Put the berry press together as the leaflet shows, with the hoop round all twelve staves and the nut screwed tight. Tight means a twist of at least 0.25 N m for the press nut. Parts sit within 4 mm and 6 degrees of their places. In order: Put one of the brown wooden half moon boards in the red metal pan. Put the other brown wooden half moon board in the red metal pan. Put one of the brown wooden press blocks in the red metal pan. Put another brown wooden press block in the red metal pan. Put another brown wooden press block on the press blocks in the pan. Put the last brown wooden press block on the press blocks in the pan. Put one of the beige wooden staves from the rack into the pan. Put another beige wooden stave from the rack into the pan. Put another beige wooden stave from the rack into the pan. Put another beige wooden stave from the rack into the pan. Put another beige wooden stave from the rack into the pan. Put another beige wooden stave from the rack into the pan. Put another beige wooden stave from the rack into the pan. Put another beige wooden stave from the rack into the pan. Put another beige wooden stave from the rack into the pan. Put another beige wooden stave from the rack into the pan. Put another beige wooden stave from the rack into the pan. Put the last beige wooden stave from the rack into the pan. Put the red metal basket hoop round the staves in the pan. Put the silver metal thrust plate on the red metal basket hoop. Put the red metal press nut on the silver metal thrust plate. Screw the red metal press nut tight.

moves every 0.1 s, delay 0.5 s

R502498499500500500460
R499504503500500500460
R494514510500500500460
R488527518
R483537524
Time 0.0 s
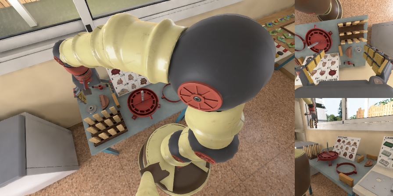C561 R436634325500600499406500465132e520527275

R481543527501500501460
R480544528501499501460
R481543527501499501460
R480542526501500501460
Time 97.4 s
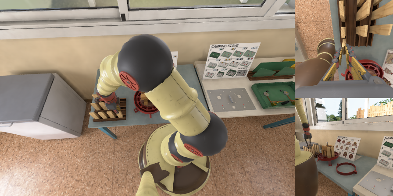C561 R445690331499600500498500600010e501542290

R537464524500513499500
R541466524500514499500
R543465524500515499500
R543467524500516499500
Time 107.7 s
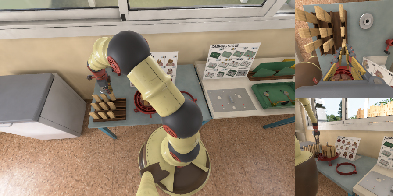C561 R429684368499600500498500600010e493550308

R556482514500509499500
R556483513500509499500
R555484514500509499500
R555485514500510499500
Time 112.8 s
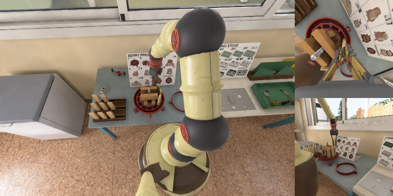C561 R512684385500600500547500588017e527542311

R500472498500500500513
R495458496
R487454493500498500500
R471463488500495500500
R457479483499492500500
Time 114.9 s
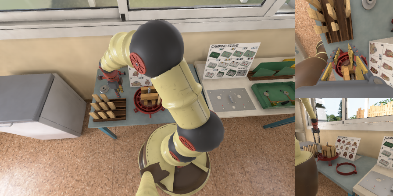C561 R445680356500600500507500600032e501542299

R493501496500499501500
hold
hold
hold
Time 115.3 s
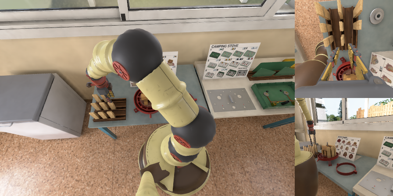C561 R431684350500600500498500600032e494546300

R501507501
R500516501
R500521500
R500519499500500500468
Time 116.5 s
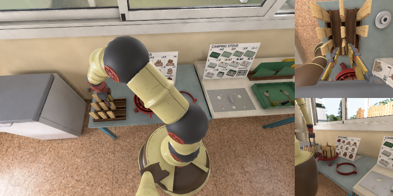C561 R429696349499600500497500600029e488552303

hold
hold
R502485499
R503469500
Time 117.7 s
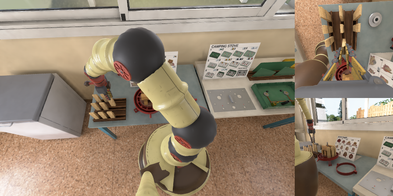C561 R434676353499600501497499600010e499542298

R550486530
R550487531
R549487531
R549488530
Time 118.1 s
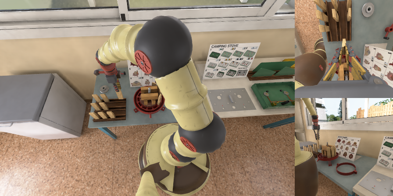C561 R452667363498600500497500600010e510538297

R550494529
R550502527
R547514525
R541523523
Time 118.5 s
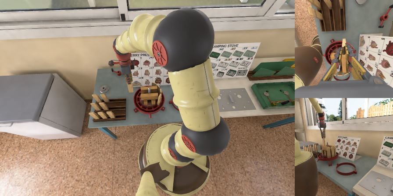C561 R472662376498600500497500600010e518536299

R531530513
R520529501
R511523493
R504515491
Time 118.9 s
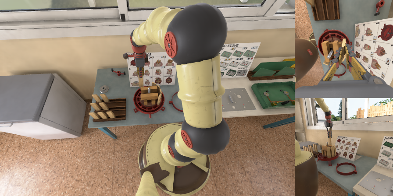C561 R491663387498600500497500600010e523537304

R501507494
hold
R501499500
hold
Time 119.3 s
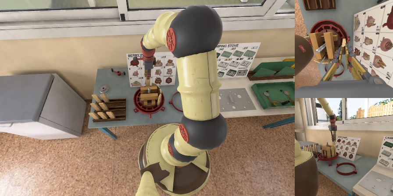C561 R500675388499600500497500600010e524540309

hold
hold
R501499498
R500501497500499500500
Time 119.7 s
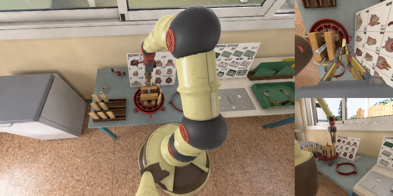C561 R500677388499600500497500600010e524541309

R500502496
R500503497
R501504498
R501504499
R501504499
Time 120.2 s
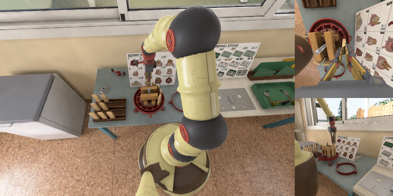C561 R500677387499600500496500600010e524541309

R500504499
R500504499
R500504499
R501504499
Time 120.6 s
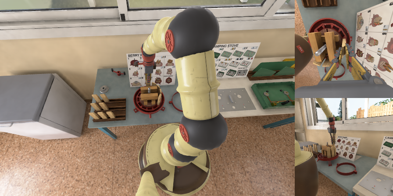C561 R500680387499600500496500600010e524541310

R501504499500500501500
R501504499
R500503499
hold
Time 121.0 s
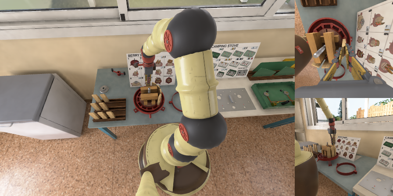C561 R500682386500600500496500600010e523542311

hold
hold
R500500499500500501514
R500500499500500501509
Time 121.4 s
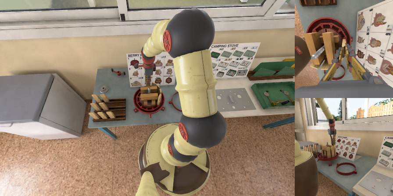C561 R500684386499600500496500600010e523543312

hold
hold
R501499499
hold
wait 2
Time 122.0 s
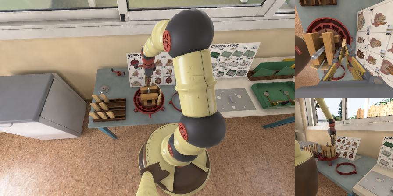C561 R500684387499600500496500600012e523543313

hold
R500486499
R500472498500500500513
R496458495
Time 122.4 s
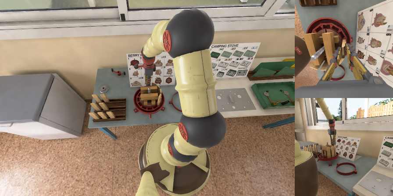C561 R500684386499600500496500600019e523543312

R490455489
R477465480
R465481471
R458497466
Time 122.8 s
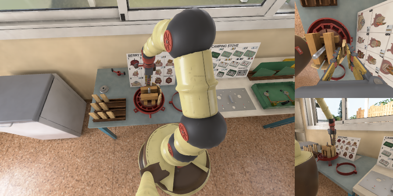C561 R500679386499600500496500600019e524541309

R456507466
R458512466
R460514466
R460514464
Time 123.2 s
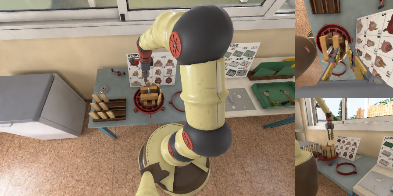C561 R491666379499600501496499600032e523535299

R459515463
R459515462
R459515463
R458513464
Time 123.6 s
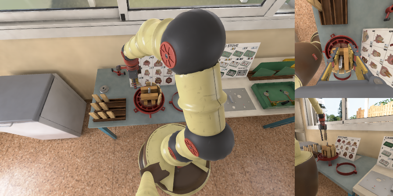C561 R473670366500600501496499600032e518536295

R457512465
R459512466
R462512468
R468510473
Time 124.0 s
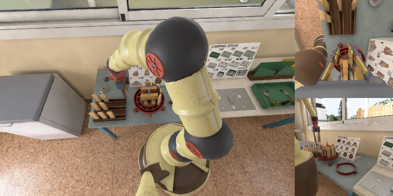C561 R456676351500600501496499600032e510537293

R474508478
R482507483
R488505488
R494501494
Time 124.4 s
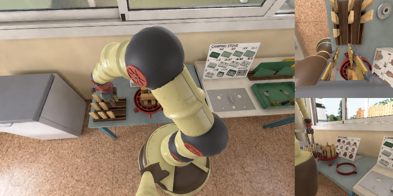C561 R439682337500600501496499600032e501541291

hold
hold
R502499499
hold
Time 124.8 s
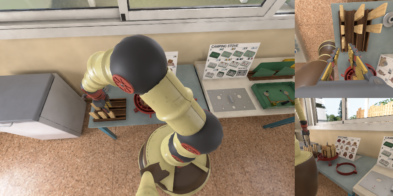C561 R430685330500600501496499600032e495543290

hold
R501507500
R502516501
R503521501
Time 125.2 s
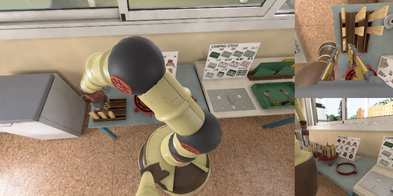C561 R429685330499600500496500600032e495543290

R502519501500501500468
R503515500
R503510499
R502504499
hold
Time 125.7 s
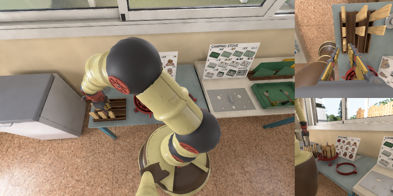C561 R429690330499600500496500600032e492546292

hold
hold
R501498500
hold
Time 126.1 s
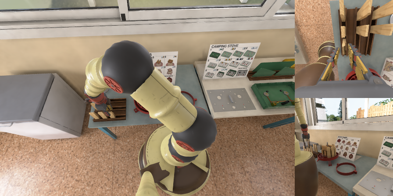C561 R430696330500600500497500600032e490548294

hold
hold
R501486500
R501473501
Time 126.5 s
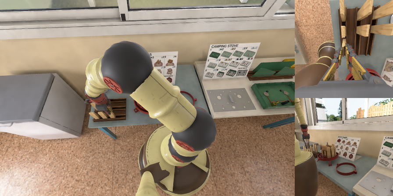C561 R430696330499600500497500600011e489548294

R504458506501498500500
R511454511500497500500
R520456520500495500500
R530466528500493500500
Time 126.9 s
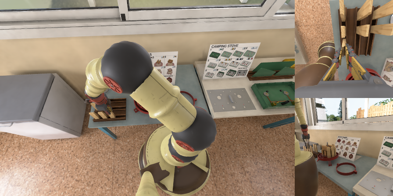C561 R430696330500600500497500600010e490547293

R535478535500491499500
R538488537500490499500
R539493537500490499500
R540494537501490499500
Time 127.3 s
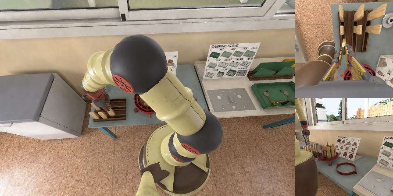C561 R432680334499600500494500600010e501540290

R540494536501490499500
R541495536501490499500
R541496537501490499500
R541496538501489499500
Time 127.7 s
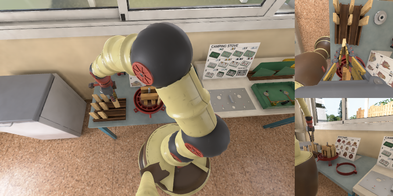C561 R446672348498600499481500598010e508537293

R540496539501489499500
R539496539501490500500
R539497536501491500500
R538499530501491499500
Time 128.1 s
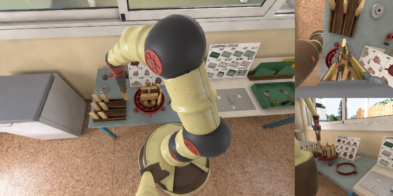C561 R462671363499600499468500595010e514537297

R530507517501493499500
R521516504501496499500
R513518496
R507513494
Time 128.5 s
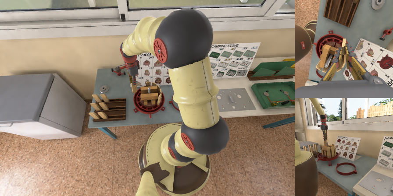C561 R478669378498600499454500589010e519538304

R503505496
hold
R501499499
hold
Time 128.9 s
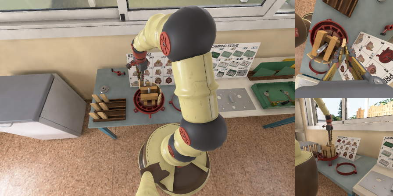C561 R488674384499600500447500585010e520540307

hold
hold
R502499499
R502501498
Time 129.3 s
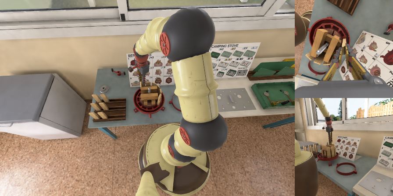C561 R490676383499600500447499585010e520540307

R503503497
R503504497
R502505498
R501505499
R501505500
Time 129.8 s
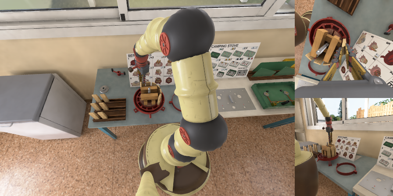C561 R490677382499600500447499585010e520540307

R501504500
R501504499
R501504499
R501504499500499500500
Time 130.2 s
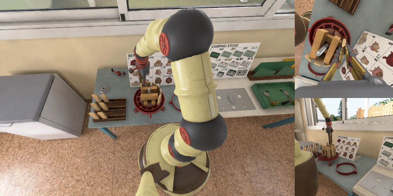C561 R490680382499600500447499585010e520541308

R501504500
R501504499
R501504499
R501502499
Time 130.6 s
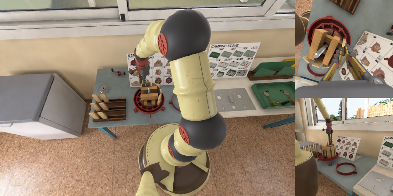C561 R490682382499600500447499585010e520542310

hold
hold
R502500499500500500515
R502500499500500500509
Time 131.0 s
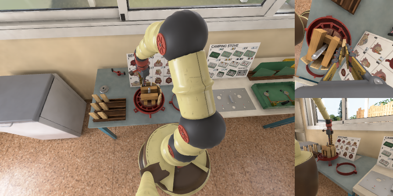C561 R490685382499600500447500585010e519543311

hold
hold
hold
hold
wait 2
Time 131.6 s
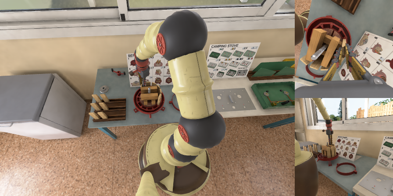C561 R490685382499600500446499584012e519543311

R500486500
R499472499500501500513
R494457498500502500500
R486454495500503500500
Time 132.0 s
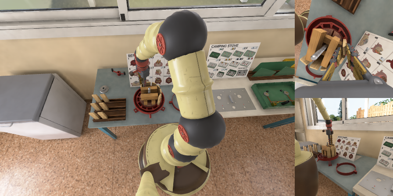C561 R490685382499600500447500585019e519543311

R469465493500506500500
R454483490499508500500
R446501488499510500500
R446509488499510501500
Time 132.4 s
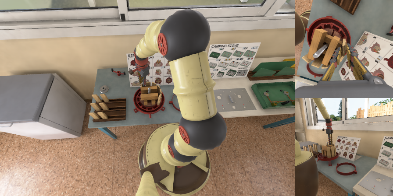C561 R490678381499600500447500585019e521540306

R447513488500510501500
R448512487500511501500
R448513487500511501500
R448513487500510501500
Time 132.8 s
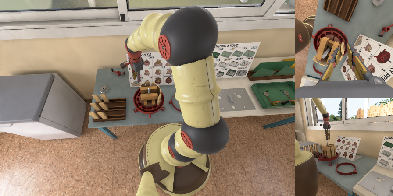C561 R475667379500600500455500589032e515538303

R448515487500510501500
R448515487500510502500
R449514488500510502500
R451512490500510501500
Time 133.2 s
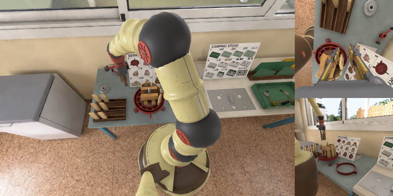C561 R453672374500600500469500595032e504543306

R458511491500508501500
R466510492500507502500
R477506494500505502500
R486503496500503501500
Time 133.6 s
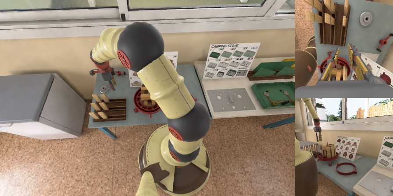C561 R429679369500600500485500599032e492550308

R494500498
hold
R501499499
hold
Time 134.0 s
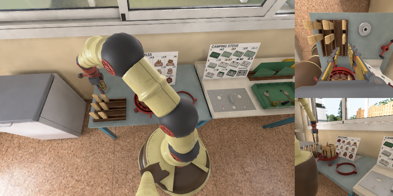C561 R415683367500600500495500600032e483556310

hold
hold
R502507500
R503516501
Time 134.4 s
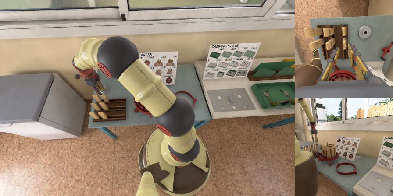C561 R412684366499600500496500600032e481557310

R503521501
R501519501501500501468
R501515499
R501510498
R501504499
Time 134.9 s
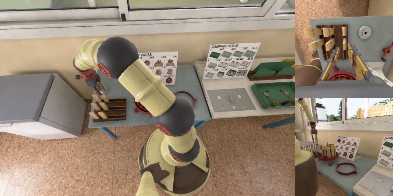C561 R412688366500600500496500600032e480558311

hold
hold
hold
hold
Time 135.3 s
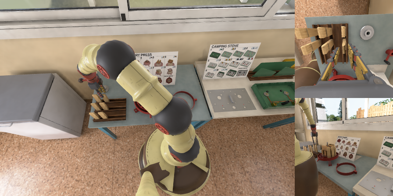C561 R412695366499600500496500600032e479561312

hold
hold
hold
R502487500
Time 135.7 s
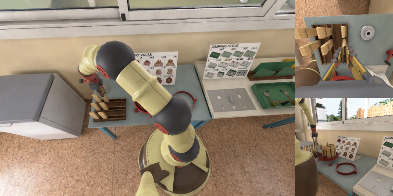C561 R412696366499600500496500600011e478562313

R503474500
R507459501500498500500
R515454501500494499500
R526456504500488500500
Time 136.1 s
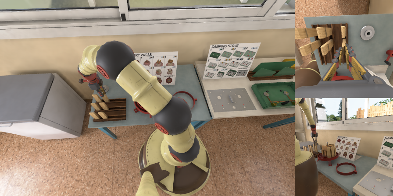C561 R412696366499600500496500600010e478562313

R538465506499483500500
R547477508499480499500
R551486510500478499500
R553493510500476499500
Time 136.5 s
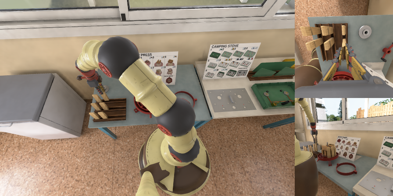C561 R415682367499600501492499600010e484554309

R554494509500476499500
R555494508500476499500
R556495507500476499500
R555496507500476499500
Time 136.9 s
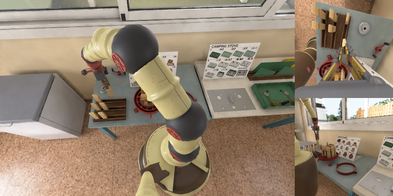C561 R432672370499600500466499594010e496546306

R553497507500477499500
R549497507500478499500
R545499506500480499500
R536506502501486499500
